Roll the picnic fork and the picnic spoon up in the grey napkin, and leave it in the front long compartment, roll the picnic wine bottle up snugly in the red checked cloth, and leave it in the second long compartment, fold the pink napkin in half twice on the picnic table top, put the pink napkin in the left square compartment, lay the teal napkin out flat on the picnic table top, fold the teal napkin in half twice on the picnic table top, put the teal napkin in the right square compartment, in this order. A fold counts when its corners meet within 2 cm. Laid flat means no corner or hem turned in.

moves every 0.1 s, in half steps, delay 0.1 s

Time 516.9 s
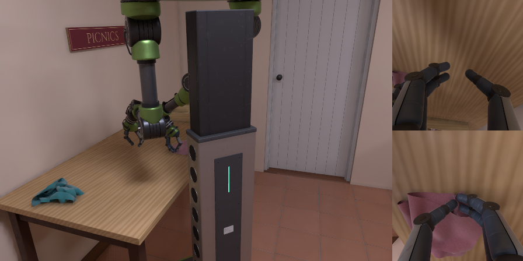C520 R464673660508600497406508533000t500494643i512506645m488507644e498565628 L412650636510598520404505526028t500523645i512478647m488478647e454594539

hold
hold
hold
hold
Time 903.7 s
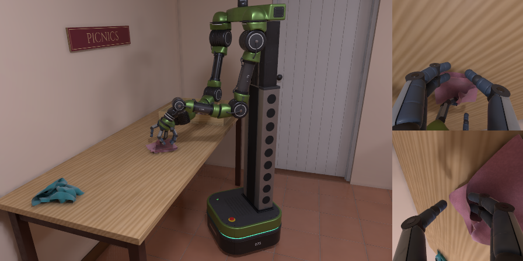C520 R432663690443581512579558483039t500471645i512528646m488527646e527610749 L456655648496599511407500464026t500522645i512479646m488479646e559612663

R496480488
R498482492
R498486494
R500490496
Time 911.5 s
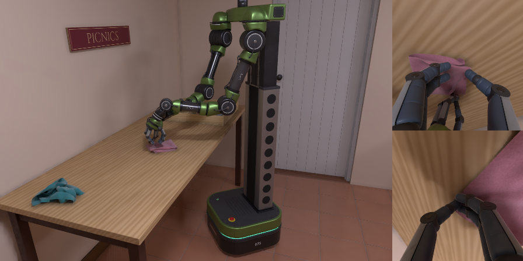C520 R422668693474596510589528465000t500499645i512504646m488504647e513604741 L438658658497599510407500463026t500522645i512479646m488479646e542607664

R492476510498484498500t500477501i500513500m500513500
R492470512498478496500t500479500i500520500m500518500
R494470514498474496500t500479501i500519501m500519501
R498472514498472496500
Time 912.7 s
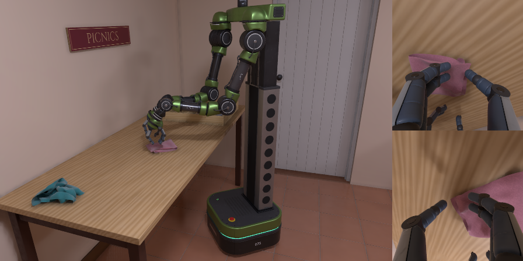C520 R426658698476597499597524506039t500471646i512528647m488528647e523610755 L438658658497599510407500463026t500522645i512479646m488479646e542607664

R538494506500478500500
R532496504500482500500
hold
R512500502
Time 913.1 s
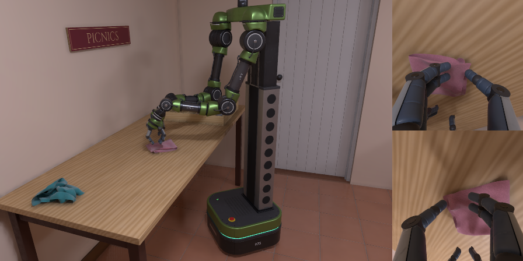C520 R431658698476597496596524517039t500471646i512528647m488528647e528612759 L438658658497599510407500463026t500522645i512479646m488479646e542607664

hold
hold
hold
R510498502500498498500t500501500 L514498508500502500500t500505500i500495500m500495500
R520500504500494494500 L526498518t500506500i500494500m500494500
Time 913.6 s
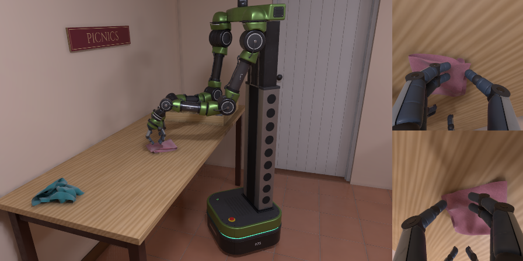C520 R432658698477597496596524517039t500471646i512528647m488528647e528612759 L438658658497599510407500464027t500523645i512478646m488479646e543607664

R534502508500490490500 L546502531498506500500
R544506509498486486500 L558504541496506500500
R550508511498484484500 L567508545496508500500
R550508509498484482500 L567510545498508500500
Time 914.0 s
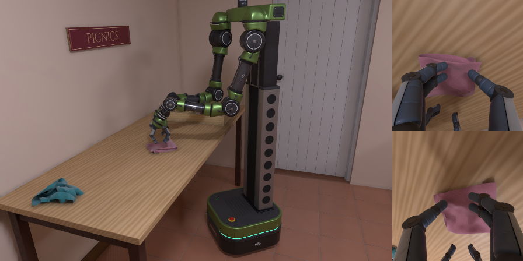C520 R438659700484598494596518524039t500472646i512528647m488528647e531612762 L446658664497600508406500467038t500528645i512473646m488473646e551610666

R548510509500484482500 L562512541498508500500
R546514507500484482500 L558514539498508500500
R546516507500486484500 L552516535498508500500
R546520509500490486500 L550518533
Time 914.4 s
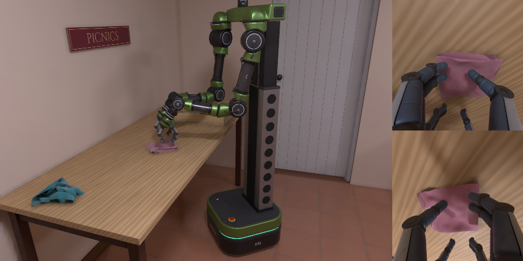C520 R446661701494600492594508532039t500472646i512528647m488528647e534613764 L456661670497600507404499471038t500528645i512473646m488473646e561612667

R546520509502494490500 L546522531498502498500
R546522509504498492500 L544526527
R538524508504498494500 L536528522
R526528506504500494500 L526530516498500500500
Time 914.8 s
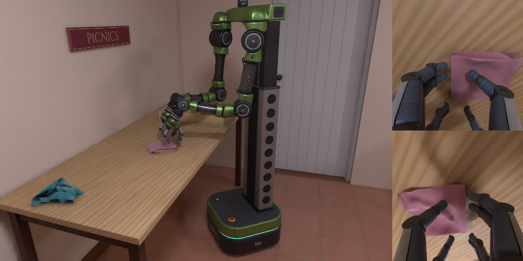C520 R453665702500600494594503535039t500472646i512528647m488528647e537613767 L463665675498600506404500472038t500528645i512473646m488473646e567613668

R514528504 L516530508
R508528502 L508528504
R506522500 L502522502
R504518500 L500516502
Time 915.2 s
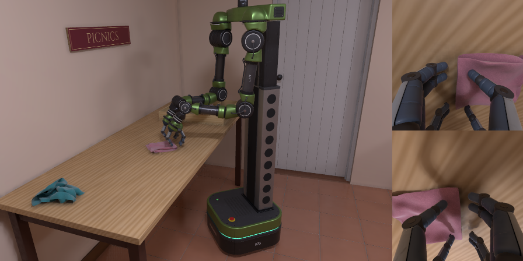C520 R455669703501600495594500535039t500472646i512528647m488528647e537613767 L465670676498600505404499472038t500528645i512473646m488473646e569613668

hold
hold
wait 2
R502500500 L502500500
R502502500 L502502500
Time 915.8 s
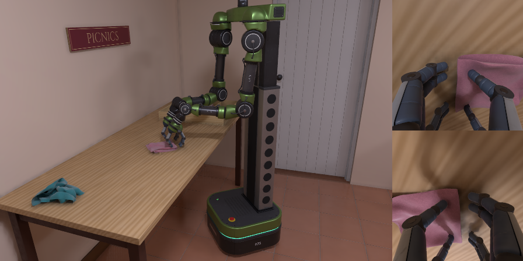C520 R455671703501600495594501535039t500472646i512528647m488528647e537613767 L465671676498600505404499472038t500528645i512473646m488473646e569613668

R502504500 L502504500
R502506500 L502506500
R502508500 L502506500
R502508500 L502508502
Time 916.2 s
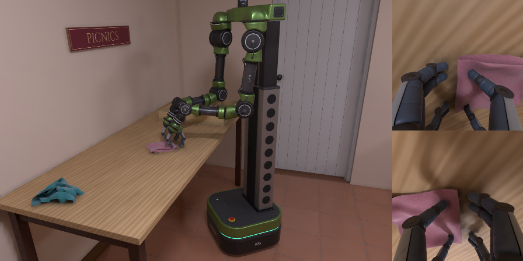C520 R455672703501600495594500535039t500472646i512528647m488528647e537613767 L465672676498600505404499472038t500528645i512473646m488473646e569613668

R502506500 L502506502
Rt500499500
hold
hold
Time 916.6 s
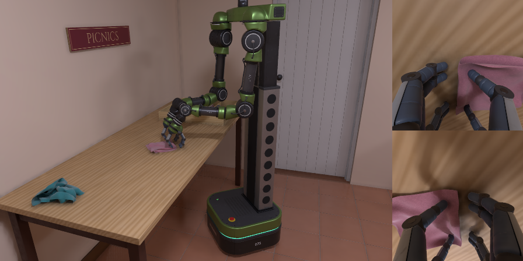C520 R455672702501600495594501535038t500472645i512528647m488528647e537613767 L465673676497600505404499472038t500528645i512473646m488473646e569613668

L500502500t500500501
R502504500502500496500 L500504500500500498500i500499501
L500504500502500496500
R502506500502500494500 L502506500502502494500
R502506502502500492500 L502506500502502492500t500502500
R502506502502500492500t500498500 L502506502502500492500
